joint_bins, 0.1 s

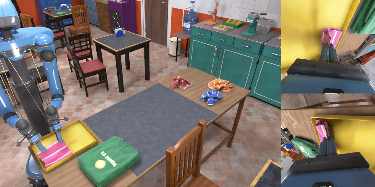R joints -8 11 105 9 -86 -89, 591 -113 890, 48 22 -85, -86 -8 -50, 6. L joints -25 14 101 -6 -84 -64, 581 6 891, 51 -13 -85, 86 7 50, 6. Torso joints 657. Base. Camera 1776 -199 1981, -65 51 -56, 64 77 -3

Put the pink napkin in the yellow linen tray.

126 122 131 126 131 132 0 127 123 130 128 131 127 15 128 128 128 128
